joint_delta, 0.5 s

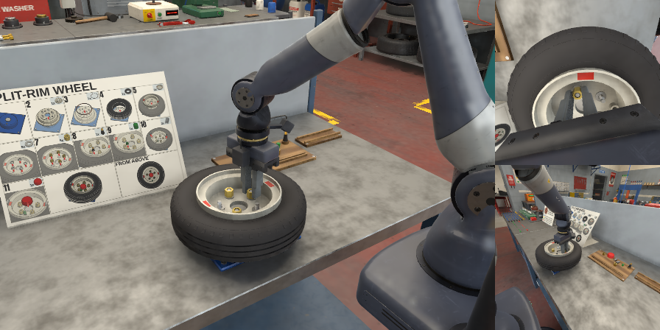R joints -30 36 92 0 52 107, 439 215 84, 0 0 -100, -98 -22 0, 18. Torso joints 530. Base. Camera -202 661 573, 73 -49 -48, -55 -83 2

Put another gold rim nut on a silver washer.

R500500500500500500515 B500500500
